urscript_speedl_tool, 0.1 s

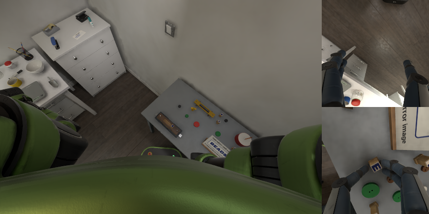R 446 1002 -77, 7 98 16, 73 -16 66, 28, tips 0 -23 146, 12 21 147, -12 22 147. L -721 767 216, 0 100 0, -8 0 -100, 126, tips 0 75 145, 12 -74 147, -12 -74 147. Base. Camera 1029, 0 92 39, 100 0 0

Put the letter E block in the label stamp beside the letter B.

speedl(in_tool([0.000, 0.000, 0.000, 0.00, 0.00, 0.00]), a=5) # right
rq_move(219) # right
set_thumb([0.000, 0.000, 0.000]) # right
set_index([0.000, 0.000, 0.000]) # right
set_middle([0.000, 0.000, 0.000]) # right
speedl(in_tool([0.000, 0.000, 0.000, 0.00, 0.00, 0.00]), a=5) # left
rq_move(0) # left
set_thumb([0.000, 0.000, 0.000]) # left
set_index([0.000, 0.000, 0.000]) # left
set_middle([0.000, 0.000, 0.000]) # left
set_base([0.000, 0.000, 0.00])
